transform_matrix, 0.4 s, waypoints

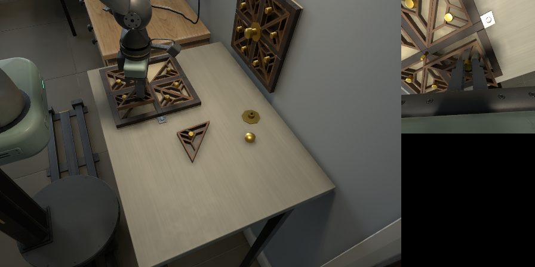R 390 -58 897, -5 5 -100, -37 -93 -3, 11. Camera 309 -608 1403, 27 56 -79, 92 -39 4
matrix: 0.929 -0.368 -0.049 0.390 -0.366 -0.929 0.052 -0.058 -0.064 -0.031 -0.997 0.897; gripper: 0.011

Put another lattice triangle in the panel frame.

matrix: 0.929 -0.366 -0.047 0.389 -0.364 -0.930 0.047 -0.058 -0.061 -0.027 -0.998 0.873; gripper: 0.000
